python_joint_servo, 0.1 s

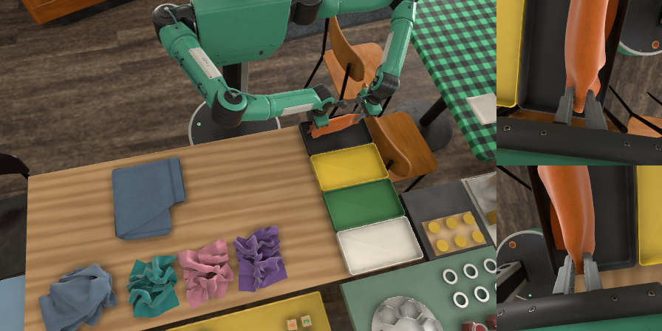R joints 91 -15 -108 86 -89 64 12, 407 255 87, 0 14 -99, 100 0 0, 13. L joints 82 89 -101 120 -89 68 -61, 407 436 89, 0 -21 -98, -100 0 0, 16. Torso joints 646. Base. Camera 1034 -239 1293, -39 13 -91, 25 97 3
right.servo_j([1.596, -0.267, -1.883, 1.506, -1.557, 1.114, 0.202])
right.gripper.move(0.013)
left.servo_j([1.434, 1.559, -1.756, 2.099, -1.549, 1.189, -1.073])
left.gripper.move(0.016)
torso.move(0.646)
base.move(0.000, 0.000, 0.000)

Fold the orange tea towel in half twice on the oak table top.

right.servo_j([1.604, -0.262, -1.876, 1.513, -1.552, 1.119, 0.202])
right.gripper.move(0.009)
left.servo_j([1.440, 1.563, -1.748, 2.106, -1.544, 1.202, -1.068])
left.gripper.move(0.011)
